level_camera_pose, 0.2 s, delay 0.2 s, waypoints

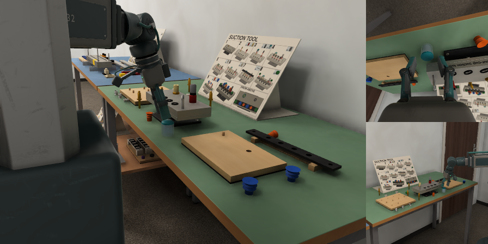R -52 238 802, 27 96 8, -29 0 96, 51. Base. Camera 1109, 1 32 95, 100 -2 0
R487559450527596508471500596051 B500500500

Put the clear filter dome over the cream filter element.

R488563452516599505471500596051
